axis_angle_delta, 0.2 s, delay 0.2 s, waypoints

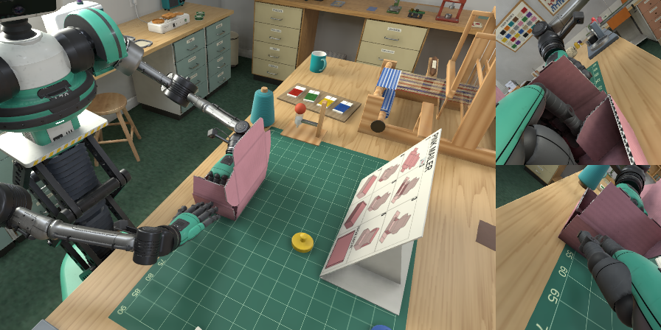R 540 -21 894, -3 26 -97, -10 96 26, 30, tips 55 104 74, 27 143 97, 4 155 101, -18 145 98, -40 123 85. L 521 118 922, 7 -46 -89, -12 88 -46, 47, tips 16 15 122, 20 -46 122, 5 -50 122, -12 -50 118, -23 -50 107. Base. Camera 949 -414 1615, -39 66 -64, 85 53 3

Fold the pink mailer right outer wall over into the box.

right position: 0.4 -2.8 -0.2; rotation: -0.99 -0.07 0.09 3.9; gripper: 2.9; thumb: 0.0 0.0 0.0; index: 0.0 0.0 0.0; middle: 0.0 0.0 0.0; ring: 0.0 0.0 0.0; little: 0.0 0.0 0.0
left position: 0.0 -0.2 -1.0; rotation: 0.99 0.10 0.03 2.6; gripper: 6.0; thumb: -0.1 0.8 -0.5; index: 0.0 -1.2 0.1; middle: 0.0 -1.1 0.1; ring: 0.0 -0.9 0.1; little: -0.1 -0.8 0.1
base: 0.0 0.0 0.0
